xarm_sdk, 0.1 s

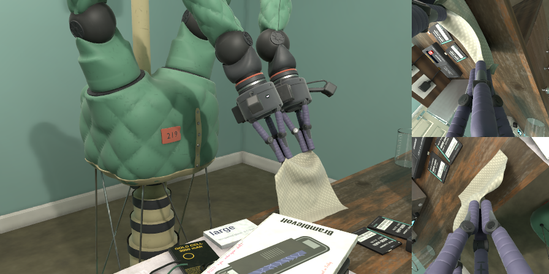R 559 -39 122, 50 11 -86, -27 -92 -28, 5. L 551 50 121, 51 -7 -86, -86 5 -51, 4. Camera 1072 -686 380, -73 63 -26, 65 76 0
right.set_servo_cartesian([559.2, -39.3, 121.6, -161.9, -25.5, -24.3])
right.set_gripper_position(38)
left.set_servo_cartesian([551.3, 50.0, 121.2, -149.1, -1.7, -94.5])
left.set_gripper_position(29)

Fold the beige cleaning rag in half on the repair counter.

right.set_servo_cartesian([537.8, -39.4, 168.8, -165.1, -20.7, -21.0])
right.set_gripper_position(52)
left.set_servo_cartesian([530.8, 47.8, 168.6, -155.0, -1.9, -96.4])
left.set_gripper_position(0)
